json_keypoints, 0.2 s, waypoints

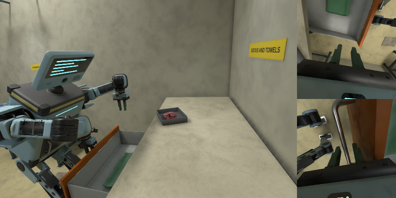R 279 1 742, 11 0 -99, 99 1 11, 34. L 420 252 972, 0 -1 -100, -100 0 0, 28. Base. Camera 927 -671 1326, -30 91 -28, 95 28 -9
{"right": {"points": [266.4, 0.6, 861.4, 252.4, 0.7, 739.2, 306.1, 1.1, 745.0]}, "left": {"points": [419.6, 252.4, 1091.7, 396.0, 251.6, 971.6, 443.7, 251.7, 971.7]}, "base": [0.0, 0.0, 0.000]}

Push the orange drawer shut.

{"right": {"points": [281.9, 0.0, 859.0, 276.6, 0.2, 737.0, 321.4, 0.5, 743.4]}, "left": {"points": [419.7, 252.3, 1091.7, 396.1, 251.5, 971.6, 443.7, 251.6, 971.7]}, "base": [0.1, 0.0, 0.000]}
